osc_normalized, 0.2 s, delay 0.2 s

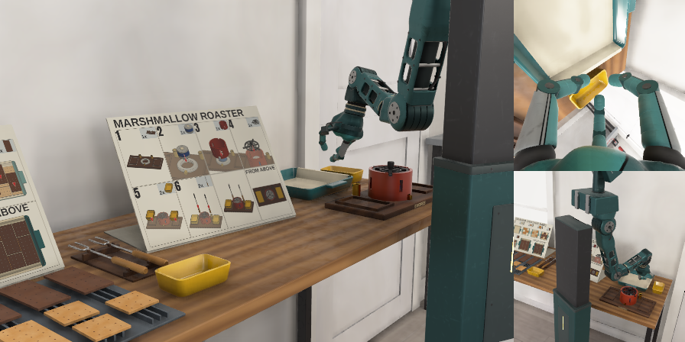R 535 -8 107, 67 4 -74, 72 -31 63, 34, tips 0 -25 152, 22 13 152, -22 13 152. Base. Camera -1020 910 408, 90 -39 -20, -40 -92 0

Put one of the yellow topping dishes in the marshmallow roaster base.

[0.080, -0.071, 0.015, -0.209, 0.000, 0.400, 0.55, 0.000, 0.000, 0.000, 0.000, 0.000, 0.000, 0.000, 0.000, 0.000, 0.000, 0.000, 0.000]
